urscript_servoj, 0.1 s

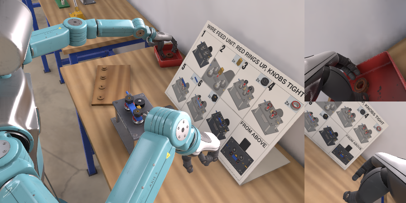R joints 112 74 -68 110 81 -83 32, 546 -368 191, 0 0 -100, 100 6 0, 18, tips 15 23 124, 15 70 125, 7 44 74. L joints 102 33 -96 37 81 -30 24, 823 386 27, 28 -5 -96, -95 -18 -27, 43, tips 15 -17 124, 24 -75 125, 6 -75 126. Torso joints 148. Base. Camera 263 -729 773, 30 70 -65, 93 -38 2
servoj([1.9561, 1.2950, -1.1936, 1.9220, 1.4071, -1.4527, 0.5579]) # right
rq_move(206) # right
set_thumb([0.015, 0.023, 0.124]) # right
set_index([0.015, 0.070, 0.125]) # right
set_middle([0.007, 0.044, 0.074]) # right
servoj([1.7844, 0.5749, -1.6768, 0.6408, 1.4068, -0.5239, 0.4227]) # left
rq_move(142) # left
set_thumb([0.015, -0.017, 0.124]) # left
set_index([0.024, -0.075, 0.125]) # left
set_middle([0.006, -0.075, 0.126]) # left
set_torso([0.148])
set_base([0.000, 0.000, 0.0000])

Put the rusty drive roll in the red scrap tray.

rq_move(205) # right
set_thumb([0.015, 0.024, 0.124]) # right
servoj([1.8280, 0.5950, -1.6668, 0.6785, 1.3927, -0.5690, 0.4349]) # left
rq_move(137) # left
set_thumb([0.015, -0.016, 0.124]) # left
set_middle([0.007, -0.075, 0.126]) # left
set_base([0.000, 0.000, 0.0004])
